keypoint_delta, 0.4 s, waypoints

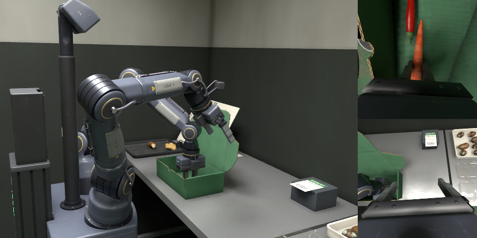R 144 280 1101, 51 81 29, 49 0 -87, 110. L 56 540 1286, -1 100 0, 89 0 46, 26. Base. Camera 559, 0 20 98, 100 -2 0

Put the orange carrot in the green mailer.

R500500500 L500501502496499497504499501 B500500500
